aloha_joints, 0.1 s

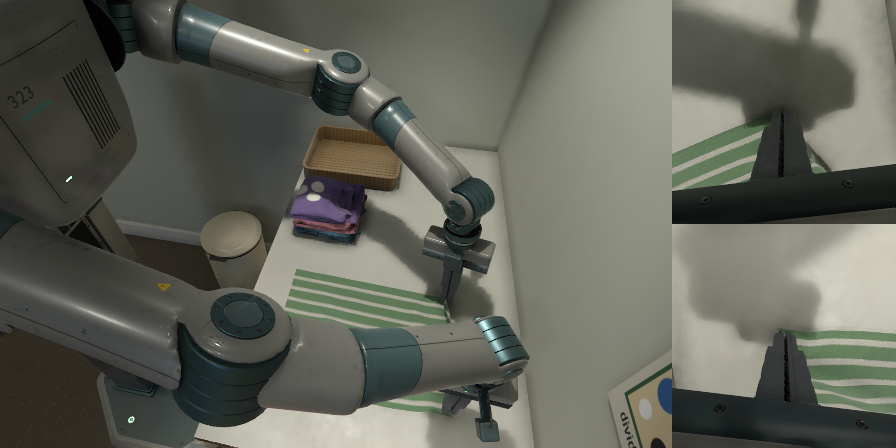R joints 79 11 -114 40 -75 64 -58, 777 -160 25, 0 4 -100, -100 6 1, 2. L joints 75 10 -99 48 89 -64 -69, 772 75 31, 7 -11 -99, 95 -29 10, 2. Torso joints 779. Base. Camera 623 -424 772, -14 66 -74, 98 19 -1
[1.309, 0.174, -1.725, 0.830, 1.557, -1.122, -1.203, 0.01, 1.383, 0.190, -1.982, 0.706, -1.310, 1.122, -1.019, 0.02, 0.779, 0.000, 0.000, 0.000]

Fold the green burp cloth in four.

[1.309, 0.173, -1.725, 0.829, 1.558, -1.123, -1.204, 0.00, 1.379, 0.188, -1.981, 0.698, -1.309, 1.123, -1.025, 0.12, 0.779, 0.000, 0.000, 0.000]
